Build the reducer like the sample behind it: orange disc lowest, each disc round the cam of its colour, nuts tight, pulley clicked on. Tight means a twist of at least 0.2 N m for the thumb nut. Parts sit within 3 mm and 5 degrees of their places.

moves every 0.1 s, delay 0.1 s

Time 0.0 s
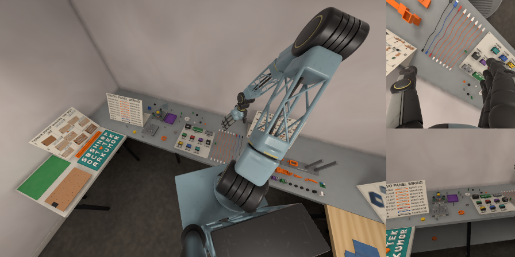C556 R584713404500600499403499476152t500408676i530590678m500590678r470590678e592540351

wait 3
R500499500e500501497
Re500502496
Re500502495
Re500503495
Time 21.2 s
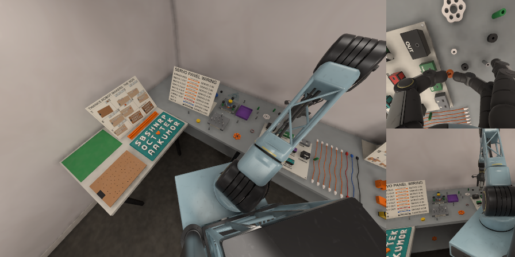C556 R675698400501600501577499564010t500481658i530599675m500514660r470604672e610548345

R438492506500505501500r500498501
R438493505499505501500
R438494505499504501500
R439494506500504500500i500499500r500498501e467482501
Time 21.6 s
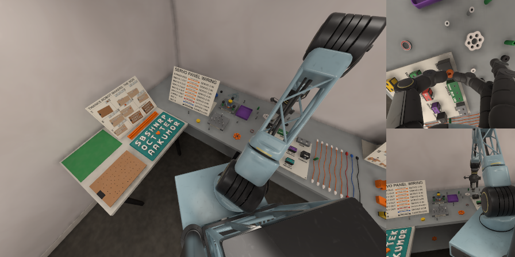C556 R648695403501600501581499558010t500481658i530598675m500514660r470602673e594538347

R439495506500504500500
R438496505499504501500i500498500r500498501
R438497505499504501500
R438497506500504501500
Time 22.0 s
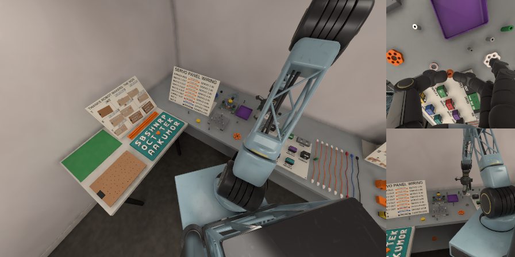C556 R621693405501600500585499553010t500481658i530595676m500514660r470601674e578531347

R438497506500505501500
R438498505500505501500
R438499505500504501500
R438500505500504500500
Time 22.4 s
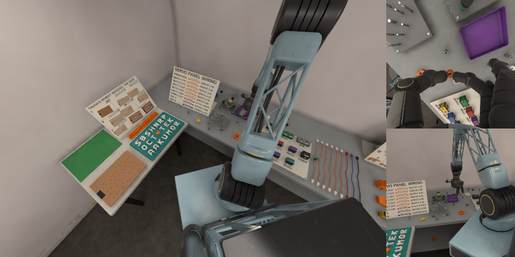C556 R593692407500600501588499547010t500481658i530595676m500514660r470600674e562527348

R438501505499504500500
R439502506499504501500
R441505506500504501500
R444508505500504501500
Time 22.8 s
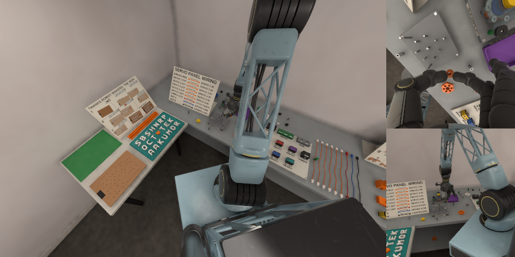C556 R567693410501600500591499541010t500481658i530595676m500514660r470600674e546526349

R456511504500503501500
R472513502
R487509501
hold
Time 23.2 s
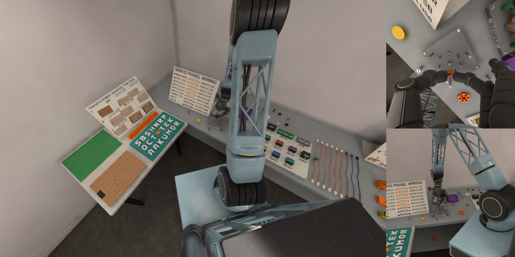C556 R553698411500600500592500538010t500481658i530595676m500514660r470600674e538528352

hold
hold
hold
R500507500500501500500
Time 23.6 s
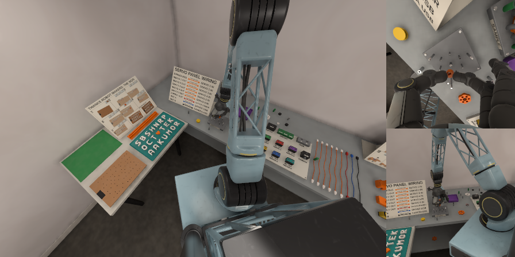C556 R553697411500600500592500538010t500481658i530595676m500514660r470600674e539528352

R501515501
R502519503
R502517502
R502511500
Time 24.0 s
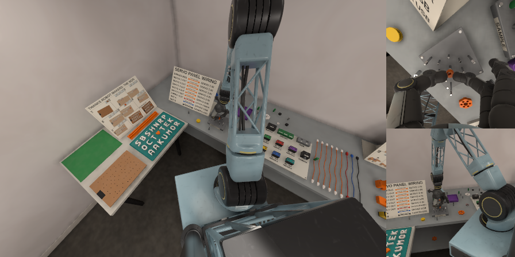C556 R553705412500600500593500537010t500481658i530595676m500514660r470600674e540533358

R501507498
R500503499
R500502500
hold
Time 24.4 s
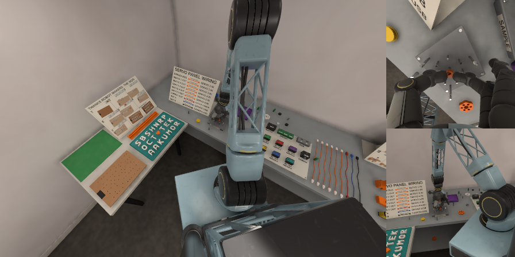C556 R554707411500600500593500537010t500481658i530595676m500514660r470600674e540534359

hold
hold
Rt500503498m500495498r500499500
R500500500t500500499m500499500r500501500
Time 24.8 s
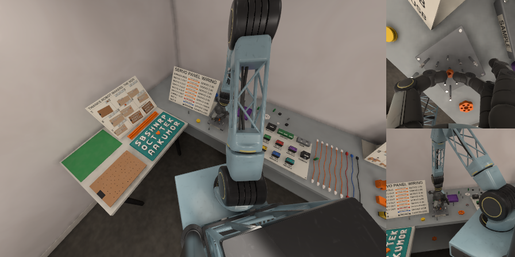C556 R554707411500600500593500537010t500481658i530595676m500514660r470600674e540534359

Rt500499500m500501500r500501500
hold
Rt500498501m500502500r500499500
Rt500498500i500513493m500503500r500510494
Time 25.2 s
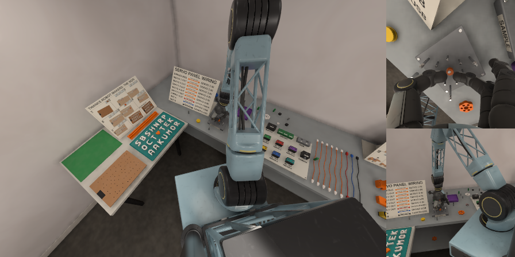C556 R554707411500600500593500537011t500480658i530595676m500515660r470601675e540534359

Rt500499500i500520489r500512492
Ri500517490r500512492
Ri500514491r500506495
Rt500501500i500511491r500515488
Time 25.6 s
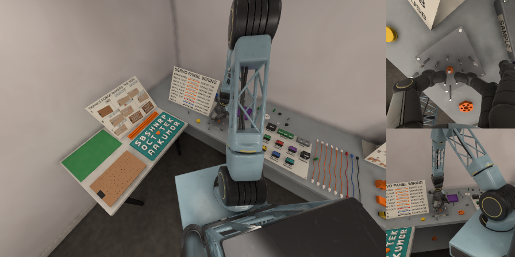C556 R554707411500600500593500537015t500479658i530616664m500518660r470610669e540534359

Ri500508493r500515488
Rr500512490
Ri500503497r500505496
Ri500503497
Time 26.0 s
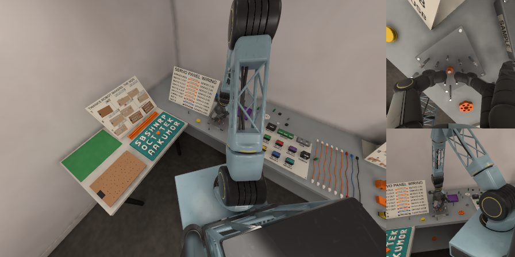C556 R554707411500600500593500537014t500480658i530619662m500518660r470624657e540534359

Ri500506495
R500495500t500499500m500501500r500502498
R501487499i500507493
R506481492501498498500i500503497
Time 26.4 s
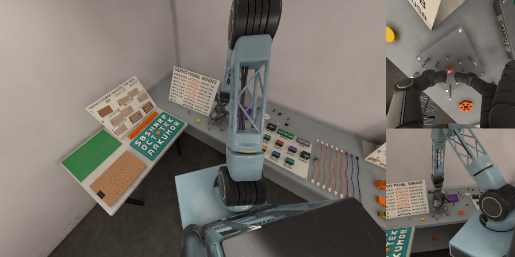C556 R554704411500600500593500537015t500480658i530623658m500518661r470623659e540532357

R514480482501496497500i500502498
R523485471502495496500
R532492462503493494500i500504496
R536499456503492493500
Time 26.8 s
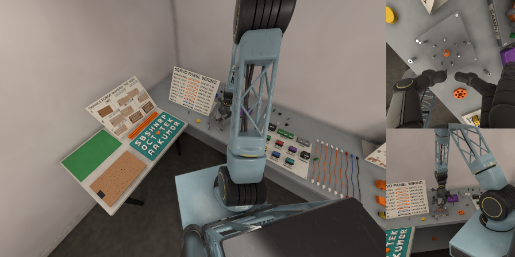C556 R564698400506600504589493545016t500479658i530622659m500519661r470623659e541525348

R536505455503492493500
R535512457503492493500i500503497
R532518460503492494500i500503497
R525522469502494495500
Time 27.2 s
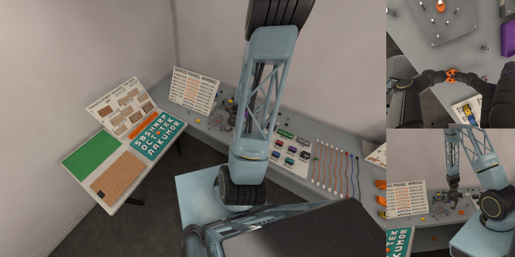C556 R579702381514598511582482555016t500479658i530621660m500519661r470623659e549523346

R516522481501497497500
R507517490500499498500i500503497
R503508497
hold
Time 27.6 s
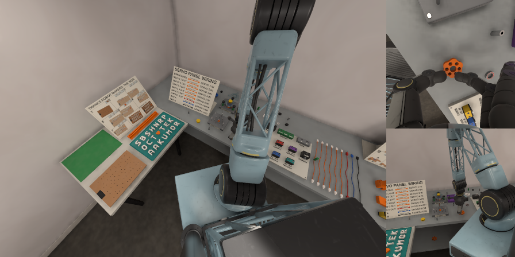C556 R583709375517598512579479557016t500479658i530620661m500519661r470623659e552528351

R500499500i500503497
hold
Ri500503497
Ri500503497
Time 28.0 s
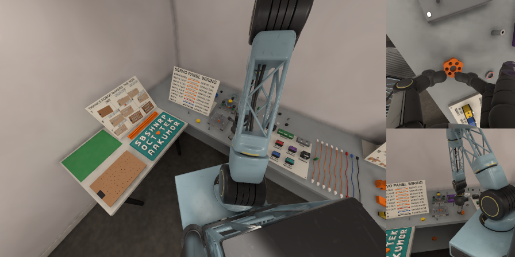C556 R583709376517598512579479557016t500479658i530618663m500519661r470623659e552528352

Ri500506494
hold
R499504500
R498510498501501500500
R498514498501502501500
R499515498500502501500
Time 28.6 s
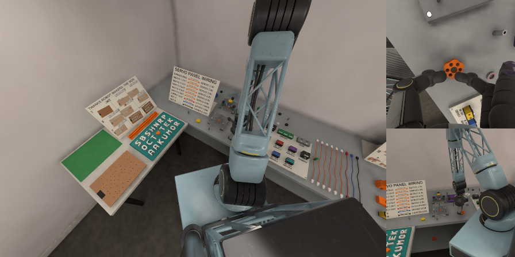C556 R583712375517598513580479556016t500479658i530619662m500519661r470623659e553531355

R500513499
R499509500
R500504500
hold
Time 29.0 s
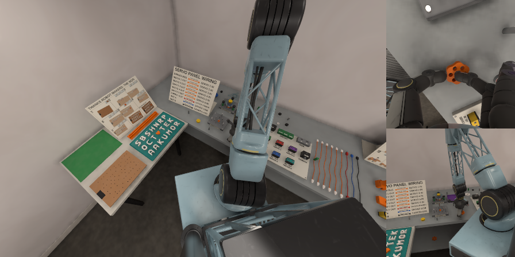C556 R583717375517598512581479555016t500480658i530619662m500519661r470623659e555534358

Rt500499500
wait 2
Rt500503500m500496499r500502498
Rt500505500m500494499
hold
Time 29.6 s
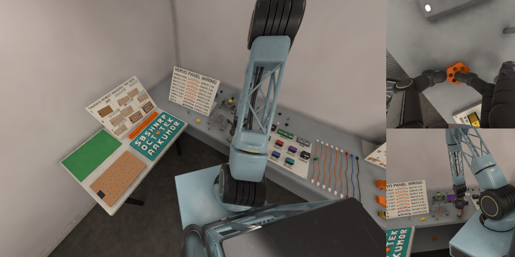C556 R583717375516598512581480555013t500480658i530619662m500517660r470623659e555534359

Rt500500499m500498499
Rt500502498i500504497m500494496r500500499
Rt500504497i500499500m500490494r500496503
R498495502500502500500t500505497i500495504m500490494r500493506
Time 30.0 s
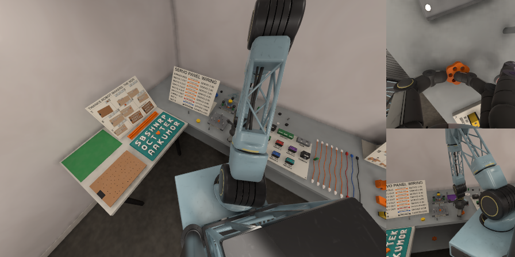C556 R583717375517598512581479555012t500481658i530620661m500517660r470618663e555534359

R494484506500505500500i500492506r500494505
R490477511500509499500i500492506m500490495r500495503
R486478516500514500500i500492505r500496503
R483480520500517500500i500492505r500497502
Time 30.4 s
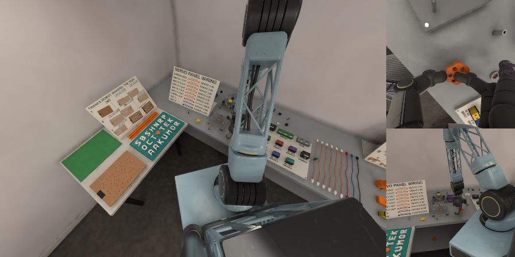C556 R579709379518598510588479543012t500481658i530610668m500516660r470608670e545529353

R483481521500518500500i500492505
R480482523500519500500i500492505e458497493
R479483525499521500500e464499494
R478484526499522500500r500499501e468501496
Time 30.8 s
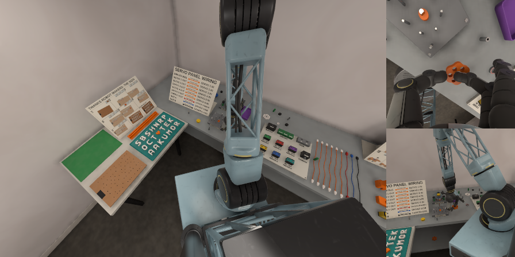C556 R570701389520598504597480516012t500481658i530601674m500516660r470608670e528527349

R475485530500526499500e465506499
R472486535500530499500e460512502
R469489538499532500500r500500499e459518507
R468493538500533500500e462522512
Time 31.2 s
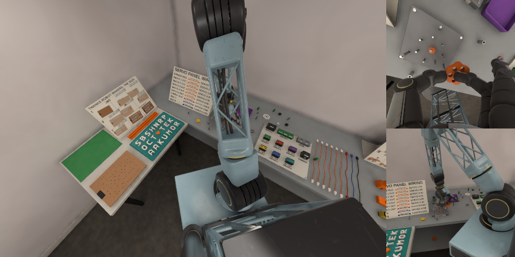C556 R559695403520598495594479473012t500481658i530600675m500516660r470605672e512531350

R474503532500527500500e472524516
R482514522500518500500
R492521511500510500500
R497522504
